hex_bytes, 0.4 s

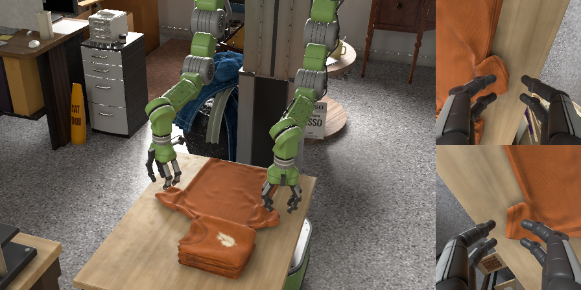R -171 971 1433, 0 100 0, 69 0 -72, 42, tips 19 -29 147, 18 29 147, -18 29 147, -18 -29 147. L 201 969 1297, 0 100 0, 99 0 -11, 42, tips 18 29 146, 18 -29 147, -18 -29 147, -18 29 146. Base. Camera 1024, 0 50 86, 100 -1 0

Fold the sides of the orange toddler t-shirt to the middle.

8017F48987E88058E3AA680080080080080080080080080080080080080181188580B80D7A3ABD800800800800800800800800800800800800800800800
